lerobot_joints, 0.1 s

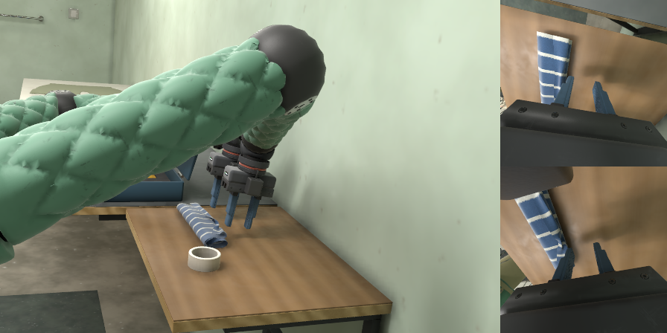R joints 117 -1 -119 82 -48 70 161, 740 253 41, -14 2 -99, 99 -9 -15, 37. L joints 95 57 -88 102 98 -102 -50, 751 378 41, -14 2 -99, 98 -10 -15, 37. Torso joints 482. Camera 215 -846 476, 43 87 -24, 90 -41 11
{"right_j1.pos": 117.1, "right_j2.pos": -0.6, "right_j3.pos": -118.8, "right_j4.pos": 81.9, "right_j5.pos": -48.1, "right_j6.pos": 69.5, "right_j7.pos": 160.9, "right_grip.pos": 34, "left_j1.pos": 94.6, "left_j2.pos": 57.3, "left_j3.pos": -88.5, "left_j4.pos": 102.3, "left_j5.pos": 97.5, "left_j6.pos": -101.7, "left_j7.pos": -49.9, "left_grip.pos": 33, "t1.pos": 481.6}

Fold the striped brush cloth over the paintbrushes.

{"right_j1.pos": 119.4, "right_j2.pos": -0.1, "right_j3.pos": -119.1, "right_j4.pos": 86.0, "right_j5.pos": -49.5, "right_j6.pos": 67.0, "right_j7.pos": 163.7, "right_grip.pos": 29, "left_j1.pos": 95.3, "left_j2.pos": 59.4, "left_j3.pos": -88.2, "left_j4.pos": 105.7, "left_j5.pos": 96.7, "left_j6.pos": -100.5, "left_j7.pos": -48.8, "left_grip.pos": 29, "t1.pos": 481.0}
